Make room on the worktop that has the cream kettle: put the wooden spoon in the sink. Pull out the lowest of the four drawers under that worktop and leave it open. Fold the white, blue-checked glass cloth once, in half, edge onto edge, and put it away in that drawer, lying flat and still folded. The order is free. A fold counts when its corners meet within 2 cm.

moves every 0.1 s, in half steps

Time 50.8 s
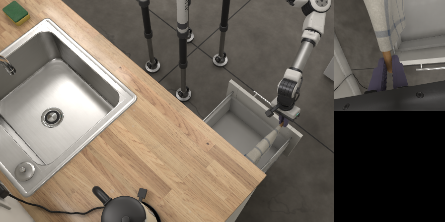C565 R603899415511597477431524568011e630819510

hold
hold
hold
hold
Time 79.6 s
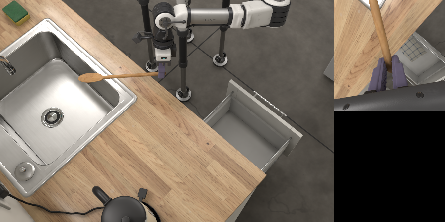C565 R475799420490593465492534594011e571760456

R391502471492522500500
R391502475492524500500
R391502475492524500500
R391502477492522500500
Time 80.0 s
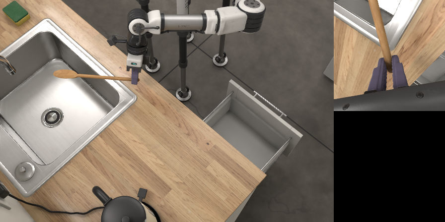C565 R452800415485592463508538592011e551762452

R389502477492522500500
R389502477492522500500
R391502475492522500500
R391502475492522500500
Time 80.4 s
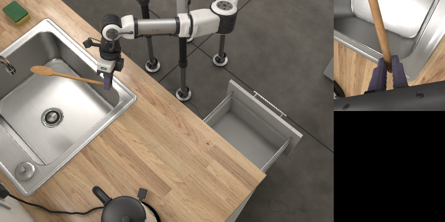C565 R429800411480590462522542588011e530764453

R391506477492522500500
R393510477492522500500
R407530476492518500500
R425552477494514502500
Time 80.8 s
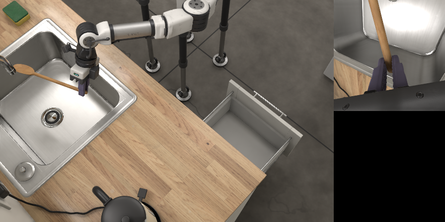C565 R408805407476589461535546582011e508768460

R451572478496508502500
R471582481498504502500
R485588483
R489590486
